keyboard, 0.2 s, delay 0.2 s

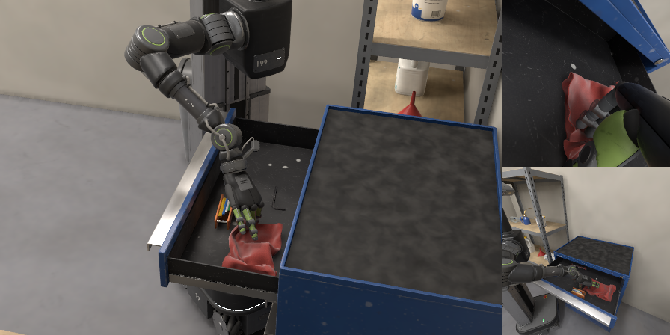R 17 1117 1331, -8 99 -6, 53 -1 -85, 44, tips 16 1 113, 25 61 112, 7 61 114, -18 132 87, -40 113 77. Camera 1976, 1 58 81, 100 -2 0

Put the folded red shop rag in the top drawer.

> x1 thumb 0 3 0 index 0 -1 0
